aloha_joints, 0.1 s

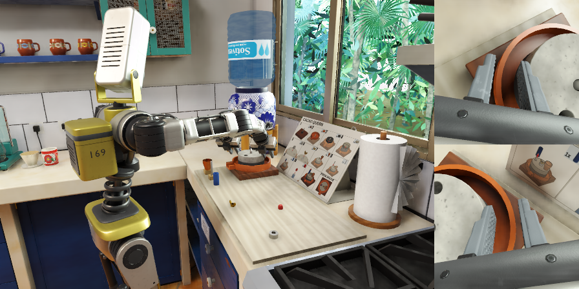R joints 91 6 -115 47 -88 35 18, 703 -31 108, 59 26 -76, 46 -88 6, 28. L joints 73 19 -80 78 -147 85 88, 622 125 106, 60 27 -75, 47 -88 6, 27. Torso joints 490. Base. Camera -254 -961 531, 56 79 -27, 81 -59 -4
[1.277, 0.332, -1.395, 1.359, -2.570, 1.489, 1.542, 0.25, 1.593, 0.112, -1.999, 0.815, -1.527, 0.612, 0.317, 0.25, 0.490, 0.000, 0.000, 0.000]

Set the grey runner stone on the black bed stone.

[1.280, 0.332, -1.395, 1.360, -2.566, 1.489, 1.539, 0.27, 1.597, 0.114, -2.000, 0.822, -1.530, 0.612, 0.322, 0.28, 0.490, 0.000, 0.000, 0.000]
